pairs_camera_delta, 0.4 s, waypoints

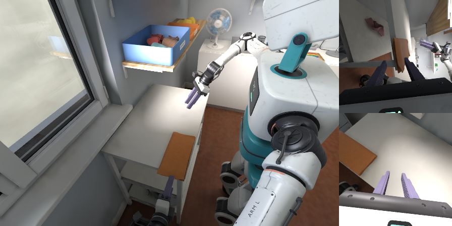R 115 -54 1030, -47 71 52, -16 -65 74, 40. L 6 330 775, 23 -39 89, 7 -91 -41, 62. Base. Camera 1545, -2 -75 -66

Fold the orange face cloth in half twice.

L: position x=+14 y=-27 z=+28 rotation rx=+0.0 ry=+0.0 rz=+0.1 | base forward=+0 left=+0 turn_left=+0.0
